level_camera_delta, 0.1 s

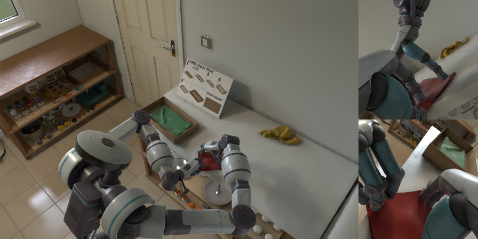R 109 1472 1122, 0 100 0, -72 0 69, 114, tips 22 -9 153, 30 125 154, 6 125 154. L 42 1472 1048, 43 78 45, -54 62 -57, 10, tips 22 -43 153, 30 -73 155, 6 -73 155. Base. Camera 2293, -4 71 71, 100 6 0

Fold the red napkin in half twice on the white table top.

R500502500499500500499t500499500i500500500m499500500 L500502500500500499501t500500500i500500500m500500500 B500500500
